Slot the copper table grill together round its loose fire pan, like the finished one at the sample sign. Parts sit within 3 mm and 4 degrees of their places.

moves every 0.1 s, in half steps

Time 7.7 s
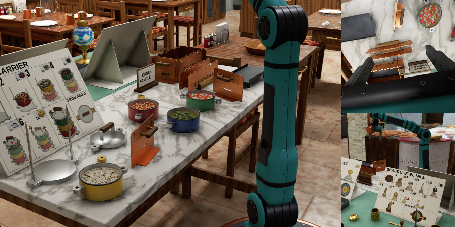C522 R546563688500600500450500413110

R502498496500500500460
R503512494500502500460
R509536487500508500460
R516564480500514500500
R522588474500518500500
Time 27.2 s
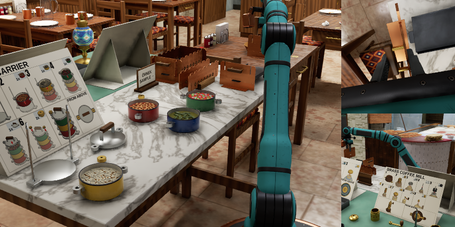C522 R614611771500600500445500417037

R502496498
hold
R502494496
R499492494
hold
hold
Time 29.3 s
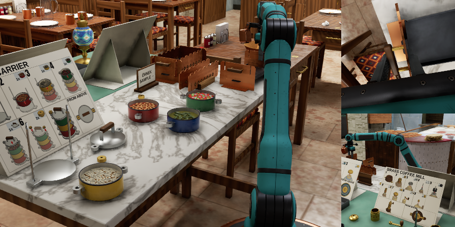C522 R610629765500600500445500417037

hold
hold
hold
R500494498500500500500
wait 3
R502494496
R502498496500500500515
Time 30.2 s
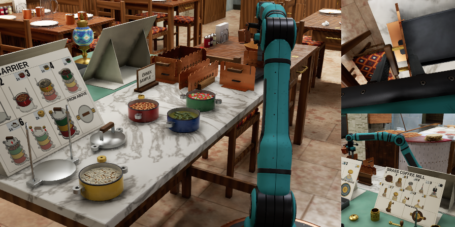C522 R609629764500600500444500417037

R500498496
R500500496
R500500496
hold
hold
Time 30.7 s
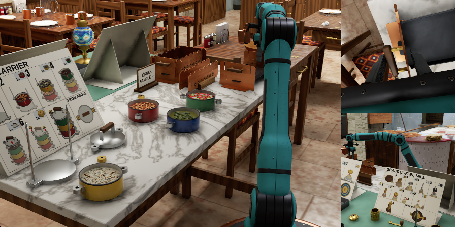C522 R609629763500600500444500417052

R500488498
R500464498500506500500
R498440496500514500500
R493420493500524500500
R483422488500530500500
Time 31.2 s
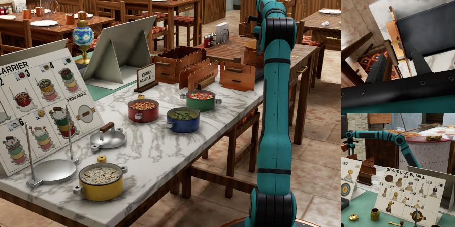C522 R608619763500600500436500423052

R466446481500538500500
R451474474500542500500
R439492467500544500500
R428494462500544500500
R420494457500544500500
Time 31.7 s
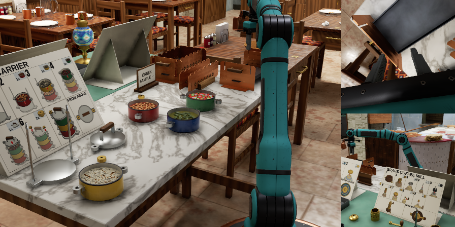C522 R595614757500600500415500448052

R409500452500544500500
R401504447500544500500
R394504443500542502500
R394502443500542502500
R397500445500544502500
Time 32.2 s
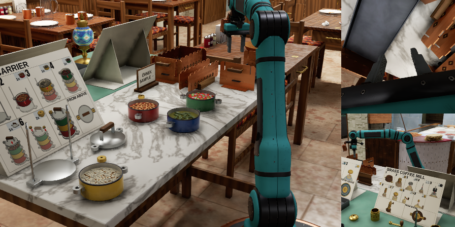C522 R572615745500600500402500480052

R399500445500544500500
R403500447500544500500
R405500446500544500500
R405500448500544502500
R407500450500544502500
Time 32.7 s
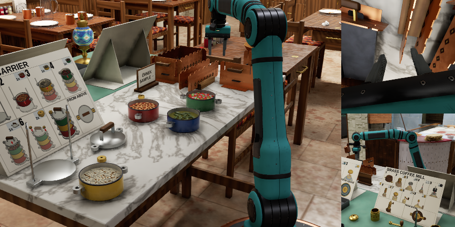C522 R550616734500600500401500516052

R407500452500544500500
R409500454500544500500
R414500456500540500500
R426496461500536502500
R443498469500528502500
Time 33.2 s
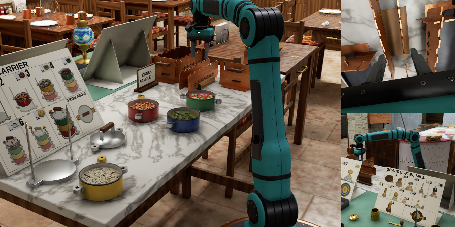C522 R530617725500600500411500546052

R468498483
R487498491500506500500
hold
hold
hold
R500520498500500500478
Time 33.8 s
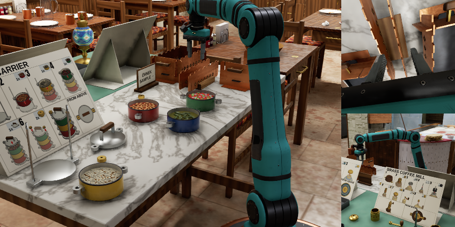C522 R528617723500600500414500550052

R500542500
R498564500
R500570498
R500566496
R502554496
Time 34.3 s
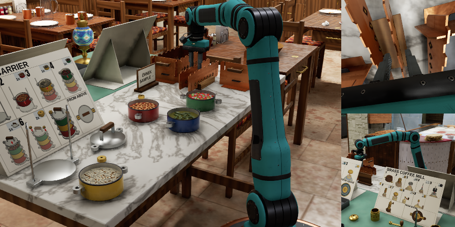C522 R527630723500600500414501550030

R502530498
R502512498
hold
hold
R500496498
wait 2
R500496498
hold
